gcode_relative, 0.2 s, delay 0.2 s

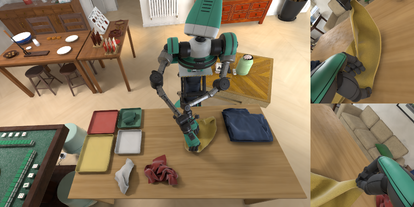R 690 -102 130, 12 7 -99, 86 49 14, 0, tips 16 44 124, 22 48 124, 4 52 127, -13 47 122, -28 49 110. L 521 -98 17, 1 1 -100, -88 -47 -1, 42, tips 15 -18 124, 21 -75 125, 4 -75 125, -13 -75 122, -28 -77 109. Base. Camera 1069 -267 1108, -61 -8 -79, -1 100 -9

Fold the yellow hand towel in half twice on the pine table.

T2 G91 G1 X1.4 Y0.7 Z-0.2 A0.0 B0.0 C0.0 S27.9
T2 M100 (thumb) 0.0 -2.2 0.1
T2 M100 (index) 0.0 3.7 0.0
T2 M100 (middle) 0.0 3.9 0.1
T2 M100 (ring) 0.0 3.9 -0.1
T2 M100 (little) 0.0 3.4 0.0
